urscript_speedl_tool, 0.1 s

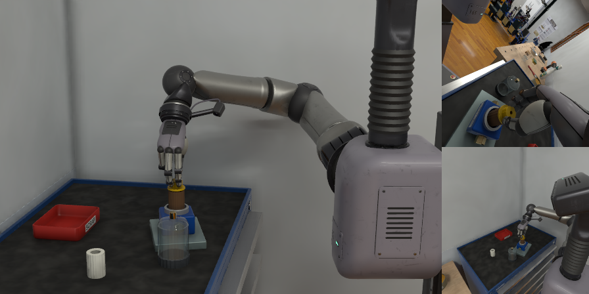R -86 408 1303, 0 100 2, -15 2 -99, 17, tips 12 25 104, 20 54 105, 5 55 105, -8 36 47. Base. Camera 532, 0 25 97, 100 0 0

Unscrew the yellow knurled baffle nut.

speedl(in_tool([-0.001, 0.000, -0.011, -0.03, 0.01, -2.09]), a=5)
rq_move(250)
set_thumb([0.000, 0.014, -0.006])
set_index([0.002, -0.010, -0.003])
set_middle([0.000, 0.000, 0.000])
set_ring([0.000, 0.000, 0.000])
set_base([0.000, 0.000, 0.00])
